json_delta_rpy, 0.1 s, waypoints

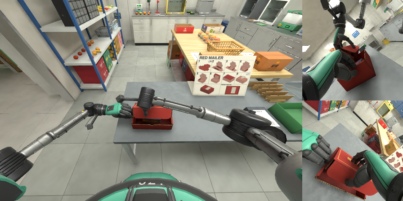R 448 21 139, 0 -2 -100, 100 -5 0, 63, tips 15 6 124, 21 84 126, 4 84 125, -13 80 122, -27 82 109. L 439 122 75, 6 -71 -71, 3 71 -71, 8, tips 15 -35 125, 21 -58 126, 4 -59 126, -13 -59 122, -27 -61 110. Base. Head -1 45. Camera 105 -1 587, 67 -1 -74, -1 -100 0

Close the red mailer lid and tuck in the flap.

{"right": {"position": {"x": 2.0, "y": -4.0, "z": -8.0}, "rotation": {"roll": 0.1, "pitch": 0.4, "yaw": -0.1}, "grip": 0.53, "thumb": {"thumb_x": 0.0, "thumb_y": 2.7, "thumb_z": 0.0}, "index": {"index_x": 0.0, "index_y": 1.6, "index_z": -0.9}, "middle": {"middle_x": 0.2, "middle_y": -1.2, "middle_z": -0.3}, "ring": {"ring_x": 0.0, "ring_y": -0.8, "ring_z": 0.0}, "little": {"little_x": 0.0, "little_y": 0.4, "little_z": 0.5}}, "left": {"position": {"x": -2.0, "y": -1.8, "z": -10.5}, "rotation": {"roll": 1.2, "pitch": 0.9, "yaw": 0.8}, "grip": 0.00, "thumb": {"thumb_x": 0.0, "thumb_y": 0.1, "thumb_z": 0.0}, "index": {"index_x": -0.3, "index_y": 4.8, "index_z": -1.4}, "middle": {"middle_x": -0.2, "middle_y": 7.1, "middle_z": -2.1}}, "base": {"forward": -0.1, "left": -0.1, "turn_left": 0.0}, "head": {"pan": -0.2, "tilt": 0.0}}
